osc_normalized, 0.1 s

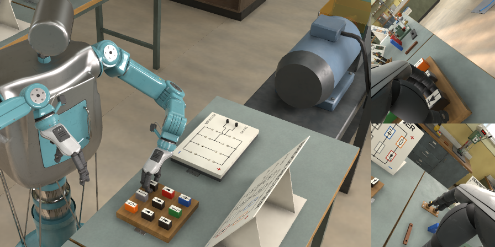R 402 -180 304, 0 0 -100, 100 0 0, 96, tips 15 -12 123, 21 106 124, 4 106 125. L 415 130 44, 0 0 -100, -17 99 0, 33, tips 15 -23 124, 21 -71 125, 4 -71 125. Base. Camera 1324 -829 1297, -50 62 -60, 75 66 5

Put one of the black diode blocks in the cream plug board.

[0.000, 0.000, 0.000, 0.000, 0.000, 0.000, -1.00, 0.000, 0.000, 0.000, 0.000, 0.000, 0.000, 0.000, 0.000, 0.000, 0.000, 0.000, 0.000, 0.000, 0.000, 0.000, 0.39, 0.000, 0.000, 0.000, 0.000, 0.000, 0.000, 0.000, 0.000, 0.000, 0.000, 0.000, 0.000]
